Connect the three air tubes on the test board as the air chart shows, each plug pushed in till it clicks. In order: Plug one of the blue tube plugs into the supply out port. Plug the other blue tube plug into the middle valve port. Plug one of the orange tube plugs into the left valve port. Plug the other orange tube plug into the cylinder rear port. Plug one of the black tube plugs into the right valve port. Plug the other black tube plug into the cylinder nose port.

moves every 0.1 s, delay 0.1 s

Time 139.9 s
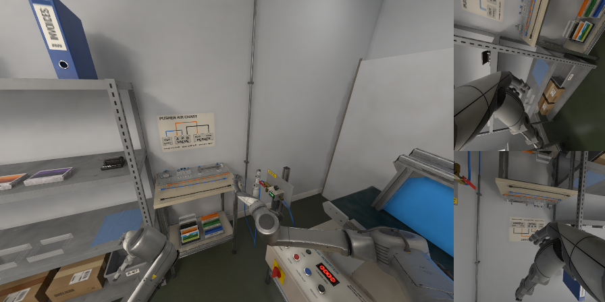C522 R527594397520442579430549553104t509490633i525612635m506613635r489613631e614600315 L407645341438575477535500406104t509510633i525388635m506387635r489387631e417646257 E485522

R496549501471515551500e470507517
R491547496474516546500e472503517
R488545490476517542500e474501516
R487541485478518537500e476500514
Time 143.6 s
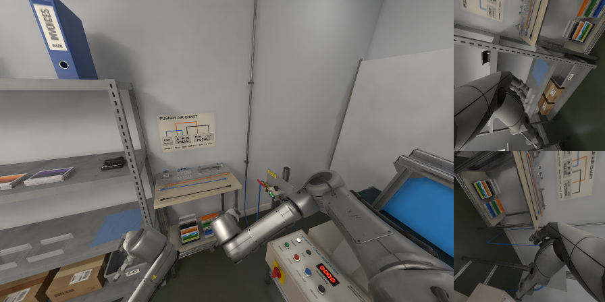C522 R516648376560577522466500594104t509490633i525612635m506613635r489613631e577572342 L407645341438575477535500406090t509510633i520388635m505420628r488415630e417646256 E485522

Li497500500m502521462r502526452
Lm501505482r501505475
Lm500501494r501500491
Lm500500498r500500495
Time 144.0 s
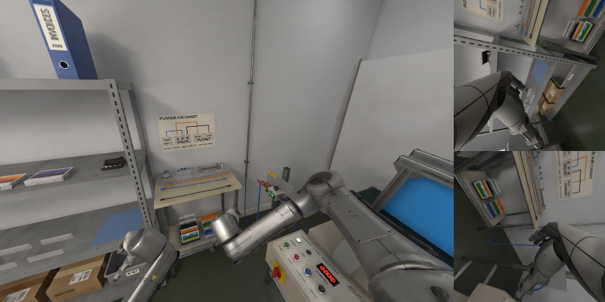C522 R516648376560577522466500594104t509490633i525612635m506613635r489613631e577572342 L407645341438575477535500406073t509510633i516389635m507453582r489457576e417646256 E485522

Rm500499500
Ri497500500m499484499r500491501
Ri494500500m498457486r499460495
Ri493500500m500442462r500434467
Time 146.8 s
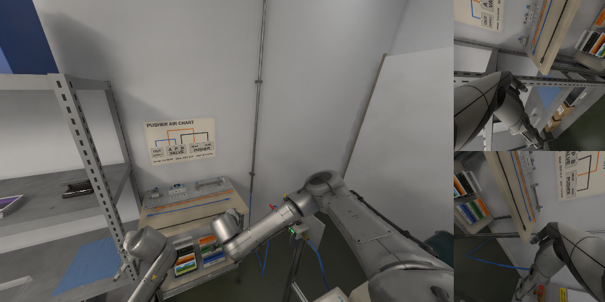C522 R516648376560577522466500594071t509490633i517608636m507547580r489543571e577572339 L407645341438575477535500406073t509510633i516389635m506453580r489457572e417646253 E485522

B558489500
B557489501
B556490501
B554490500
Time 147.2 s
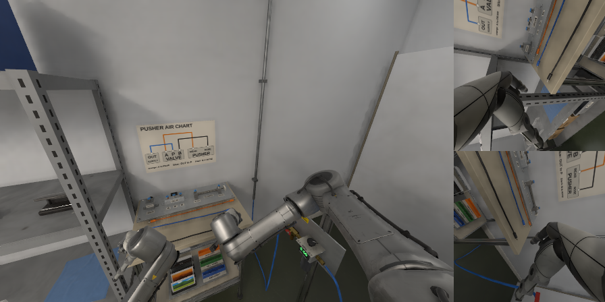C523 R516648376560577522466500594071t509490633i517608636m507547580r489543571e577572339 L407645341438575477535500406073t509510633i516389635m506453580r489457572e417646253 E485522

B553490500
B550491500
B547492500
B544492500
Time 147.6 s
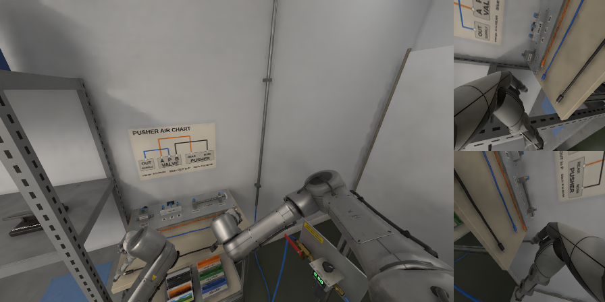C523 R516648375560577522466500594071t509490633i517608636m507547580r489543571e577572339 L407645341438575477535500406073t509510633i516389635m506453580r489457572e417646253 E485522

B541493500
B537494500
B532494500
B527495500
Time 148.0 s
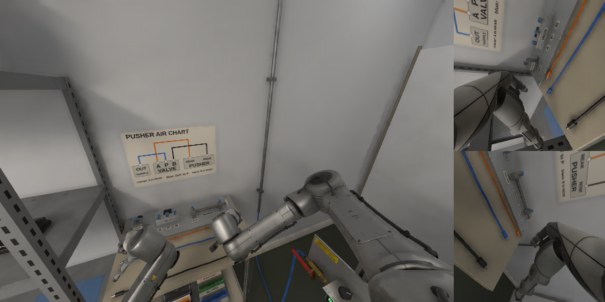C523 R516648375560577522466500594071t509490633i517608636m507547580r489543571e577572340 L407645341438575477535500406073t509510633i516389635m506453580r489457572e417646254 E485522

B523496500
B519497500
B514497500
B508498500
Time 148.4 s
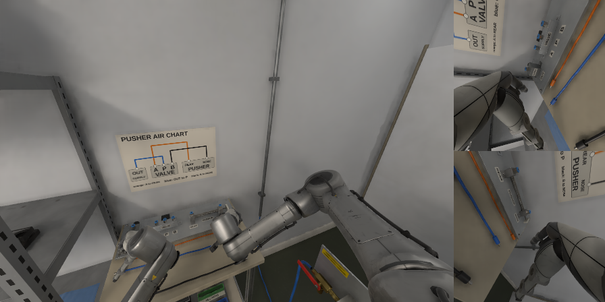C523 R516647375560577522466500594071t509490633i517608636m507547580r489543571e577572341 L407645341438575477535500406073t509510633i516389635m506453580r489457572e417646255 E485522

hold
hold
hold
hold
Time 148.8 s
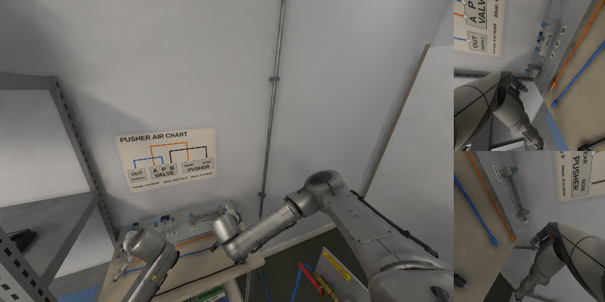C522 R516647376560577522466500594071t509490633i517608636m507547580r489543571e577572342 L407645341438575477535500406073t509510633i516389635m506453580r489457572e417646256 E485522

hold
hold
hold
hold
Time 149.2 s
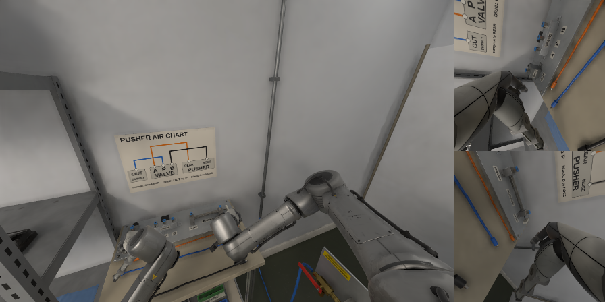C522 R516648376560577522466500594071t509490633i517608636m507547580r489543571e577572342 L407645341438575477535500406073t509510633i516389635m506453580r489457572e417646256 E485522

E502502
E515518
E537546
E559572
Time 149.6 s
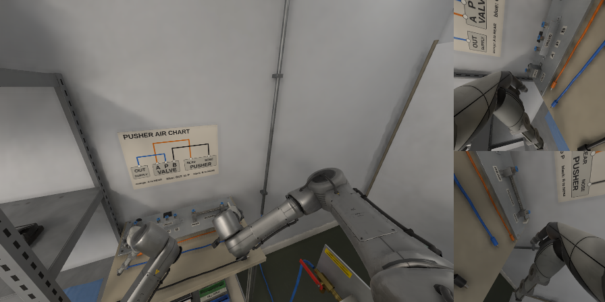C524 R521647375561577520468500595071t509490633i517608636m507547580r489543571e581571340 L411644344438575479532500405073t509510633i516389635m506453580r489457572e418645259 E487524

E567582
E557569
hold
hold
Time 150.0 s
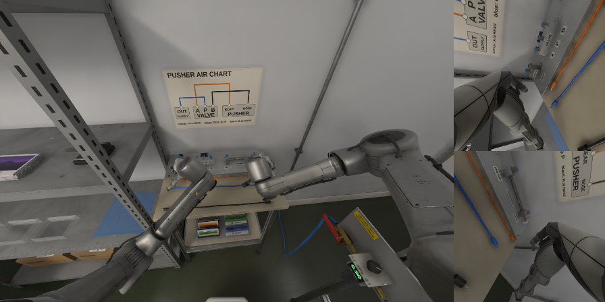C542 R558639367564577504493500600071t509490633i517608636m507547580r489543571e607564318 L444637365434575495507500400073t509510633i516389635m506453580r489457572e429638281 E501542

hold
hold
hold
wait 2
R499502500t501505501i499500500 L498502500t501495501i500503501
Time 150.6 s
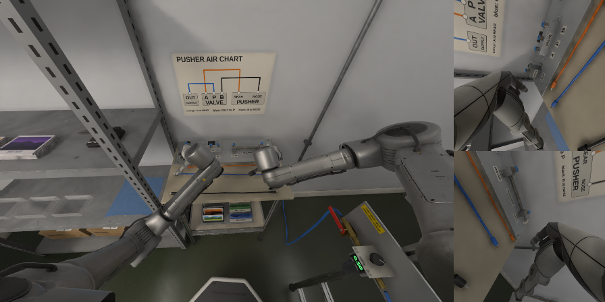C545 R562638366564577502497500600071t509490633i517608636m507547580r489543571e610563315 L448636367434575497504500400073t509510633i516389635m506453580r489457572e431637283 E503544

R498504501t501508501i499496500 L497504501t501492501i500507501
R496508502500501500500t502511501i500493500 L496508502t502489500i500510500
R495510502t502511500i500491499 L495510503500501500500t502490500i500510500
R495512503500501500500t502510499i500491499 L494513504t502490500i500509500
